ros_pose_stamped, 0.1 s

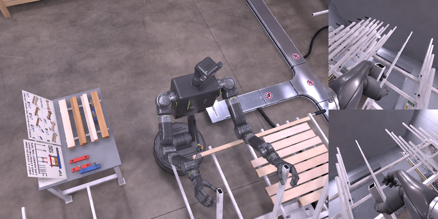R 681 -187 777, 79 61 7, 47 -67 57, 60, tips 15 9 124, 21 84 125, 4 84 125, -12 85 122, -27 87 109. L 722 176 781, 85 -51 12, -36 -74 -57, 24, tips 15 -28 124, 21 -66 125, 4 -66 125, -12 -67 122, -28 -68 110. Base. Camera 808 -558 2116, -43 18 -89, 30 95 5
right_pose: {position: {x: 0.6805, y: -0.1866, z: 0.7765}, orientation: {x: -0.548, y: -0.405, z: -0.731, w: 0.018}}
right_gripper: {position: 0.0601}
right_thumb: {thumb_x: 0.0151, thumb_y: 0.0092, thumb_z: 0.1244}
right_index: {index_x: 0.0209, index_y: 0.0843, index_z: 0.1253}
right_middle: {middle_x: 0.0042, middle_y: 0.0844, middle_z: 0.1252}
right_ring: {ring_x: -0.0123, ring_y: 0.0849, ring_z: 0.1216}
right_little: {little_x: -0.0275, little_y: 0.0867, little_z: 0.1090}
left_pose: {position: {x: 0.7223, y: 0.1763, z: 0.7807}, orientation: {x: -0.558, y: 0.359, z: -0.748, w: 0.026}}
left_gripper: {position: 0.0238}
left_thumb: {thumb_x: 0.0150, thumb_y: -0.0275, thumb_z: 0.1243}
left_index: {index_x: 0.0207, index_y: -0.0664, index_z: 0.1254}
left_middle: {middle_x: 0.0042, middle_y: -0.0662, middle_z: 0.1250}
left_ring: {ring_x: -0.0123, ring_y: -0.0666, ring_z: 0.1217}
left_little: {little_x: -0.0279, little_y: -0.0685, little_z: 0.1096}
base: {forward: 0.0000, left: 0.0000, turn_left: 0.000}

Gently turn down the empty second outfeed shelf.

right_pose: {position: {x: 0.7094, y: -0.1653, z: 0.7777}, orientation: {x: -0.550, y: -0.404, z: -0.731, w: 0.017}}
right_gripper: {position: 0.0593}
right_thumb: {thumb_x: 0.0153, thumb_y: 0.0099, thumb_z: 0.1246}
right_index: {index_x: 0.0208, index_y: 0.0845, index_z: 0.1253}
right_middle: {middle_x: 0.0041, middle_y: 0.0842, middle_z: 0.1252}
right_ring: {ring_x: -0.0124, ring_y: 0.0847, ring_z: 0.1216}
left_pose: {position: {x: 0.7333, y: 0.1783, z: 0.7827}, orientation: {x: -0.562, y: 0.369, z: -0.741, w: 0.015}}
left_gripper: {position: 0.0091}
left_thumb: {thumb_x: 0.0152, thumb_y: -0.0350, thumb_z: 0.1235}
